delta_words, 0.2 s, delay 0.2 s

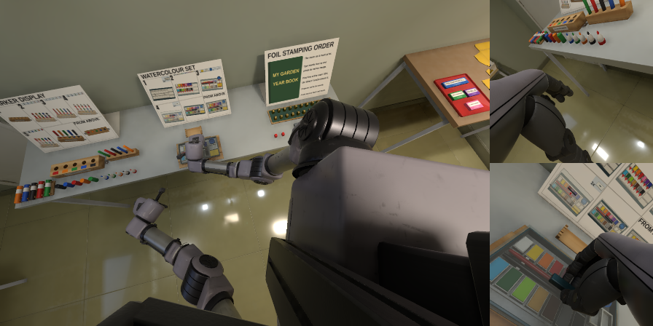R -266 848 370, -1 100 -1, -29 0 96, 7, tips 14 34 123, 21 56 125, 5 55 124, -12 43 56, -28 40 51. L -449 828 60, 0 100 0, 98 0 -19, 96, tips 15 12 123, 26 -105 124, 5 -106 125, -16 -106 122, -40 -102 103. Base. Camera 888, 0 95 31, 100 0 0

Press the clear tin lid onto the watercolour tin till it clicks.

R right 4 up 1 near 1 tipaway 0 close 7t502518494i499494498m500495498r500500500l500499501 L near 1 tipaway 0 B500500500
